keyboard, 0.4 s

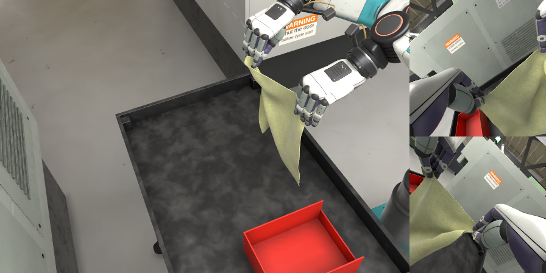R 82 585 762, -35 93 -14, -67 -35 -65, 0, tips 17 50 120, 21 64 123, 5 44 121, -13 49 119, -28 51 106. L 159 586 580, -31 95 -3, 88 30 38, 0, tips 15 -43 123, 22 -53 121, 3 -47 123, -12 -48 119, -28 -50 106. Camera 1698, -6 74 67, 100 8 0

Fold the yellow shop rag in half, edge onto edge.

R> d2 f17 w6 k4 e7 l5 L> d19 r2 w4 k6 q3 j3
